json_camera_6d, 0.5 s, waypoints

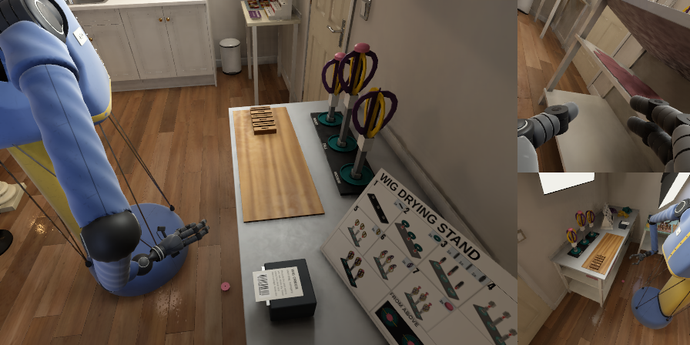R -256 226 1211, 62 -39 68, 69 -12 -71, 66, tips 0 -45 176, 15 44 178, -15 43 178. Base. Camera 1556, -2 -74 -68
{"arm": {"position": [-0.256, 0.226, 1.211], "rotation": [-0.364, -0.910, -0.197, 0.694, -0.124, -0.710], "gripper": 0.066, "thumb": [0.000, -0.045, 0.176], "index": [0.015, 0.044, 0.178], "middle": [-0.015, 0.043, 0.178]}, "base": [0.000, 0.000, 0.000]}

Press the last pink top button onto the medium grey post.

{"arm": {"position": [-0.204, 0.368, 1.339], "rotation": [-0.030, -0.934, -0.357, 0.739, 0.220, -0.637], "gripper": 0.066, "thumb": [0.000, -0.045, 0.176], "index": [0.015, 0.044, 0.178], "middle": [-0.015, 0.043, 0.178]}, "base": [0.000, 0.000, 0.000]}
